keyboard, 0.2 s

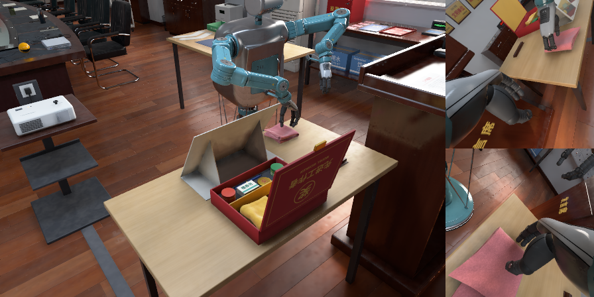R 282 803 1479, -15 95 -26, 83 26 49, 50, tips 15 15 124, 21 79 126, 4 79 126. L 501 716 1684, 0 100 0, -5 0 100, 36, tips 15 -21 124, 21 -72 125, 4 -72 125. Base. Camera 854, -3 53 85, 100 5 0

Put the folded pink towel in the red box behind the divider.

R> d3 f17 w4 e2 x1
